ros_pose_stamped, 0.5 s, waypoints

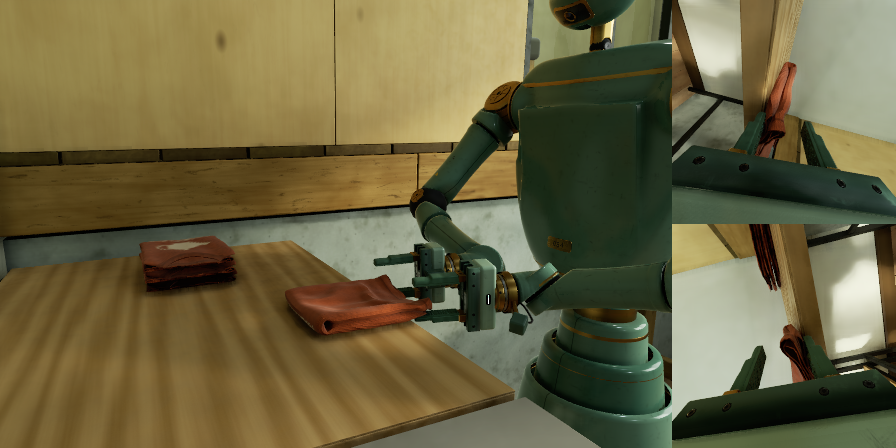R 531 -74 829, 97 -26 -5, -5 1 -100, 53. L 530 61 831, 94 -34 -6, 6 1 100, 50. Base. Camera 954 703 1111, -38 -90 -19, -92 39 -1
right_pose: {position: {x: 0.5310, y: -0.0744, z: 0.8291}, orientation: {x: -0.445, y: 0.573, z: -0.547, w: 0.418}}
right_gripper: {position: 0.0533}
left_pose: {position: {x: 0.5302, y: 0.0609, z: 0.8314}, orientation: {x: 0.589, y: 0.426, z: 0.386, w: 0.568}}
left_gripper: {position: 0.0500}
base: {forward: 0.0000, left: 0.0000, turn_left: 0.000}

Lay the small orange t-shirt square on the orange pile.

right_pose: {position: {x: 0.5344, y: -0.0743, z: 0.8255}, orientation: {x: -0.445, y: 0.573, z: -0.547, w: 0.418}}
right_gripper: {position: 0.0508}
left_pose: {position: {x: 0.5333, y: 0.0606, z: 0.8280}, orientation: {x: 0.591, y: 0.423, z: 0.388, w: 0.566}}
left_gripper: {position: 0.0469}
base: {forward: 0.0001, left: 0.0000, turn_left: 0.000}
